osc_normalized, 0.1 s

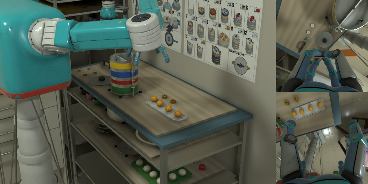R 366 -332 289, 0 0 -100, -92 -40 0, 126, tips 0 -83 117, 83 0 117, 0 83 117, -83 0 117. L 510 155 269, 0 0 -100, -22 -98 0, 2, tips 0 8 121, 8 0 121, 0 -7 121, -7 0 122. Base. Camera -492 -1446 750, 54 74 -39, 80 -60 -2

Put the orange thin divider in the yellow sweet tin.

[0.000, 0.000, 0.000, 0.000, 0.000, 0.000, -1.00, 0.000, 0.000, 0.000, 0.000, 0.000, 0.000, 0.000, 0.000, 0.000, 0.000, 0.000, 0.000, 0.003, -0.148, -0.001, -0.002, -0.005, -0.161, 1.00, 0.000, 0.000, 0.000, 0.000, 0.000, 0.000, 0.000, 0.000, 0.000, 0.000, 0.000, 0.000, 0.000, 0.000, 0.000]
